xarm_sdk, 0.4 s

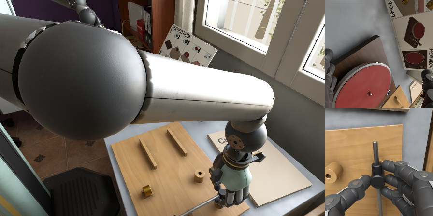R 526 -514 76, 0 0 -100, 1 -100 0, 19, tips 0 -20 145, 23 13 147, 0 17 146, -23 9 147. L 498 277 163, 51 -35 -79, 65 -44 62, 126, tips 0 75 145, 23 -74 147, 0 -74 147, -23 -74 147. Base. Camera 260 -687 592, 34 70 -63, 90 -44 0
right.set_servo_cartesian([526.2, -513.6, 75.6, -180.0, 0.0, 0.8])
right.set_gripper_position(127)
right.move_thumb(0.0, -20.1, 145.3)
right.move_index(23.0, 13.2, 147.1)
right.move_middle(0.0, 16.5, 146.3)
right.move_ring(-23.0, 8.5, 147.5)
left.set_servo_cartesian([498.5, 277.4, 163.4, 142.0, 0.3, 55.9])
left.set_gripper_position(850)
left.move_thumb(0.0, 75.3, 145.4)
left.move_index(23.0, -74.1, 147.0)
left.move_middle(0.0, -74.3, 146.9)
left.move_ring(-23.0, -74.1, 146.9)
base.move(0.0, 0.0, 0.0)

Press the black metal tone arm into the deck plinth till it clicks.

right.set_servo_cartesian([526.3, -513.3, 75.1, -179.9, 0.0, 0.8])
right.set_gripper_position(7)
right.move_thumb(0.0, 1.5, 135.6)
right.move_index(23.0, 1.0, 141.9)
right.move_middle(0.0, 4.1, 142.4)
right.move_ring(-23.0, -1.5, 141.7)
left.set_servo_cartesian([498.6, 277.3, 163.4, 142.0, 0.3, 55.9])
left.move_thumb(0.0, 75.2, 145.5)
left.move_index(23.0, -74.0, 147.1)
left.move_middle(0.0, -73.6, 147.2)
left.move_ring(-23.0, -73.4, 147.0)
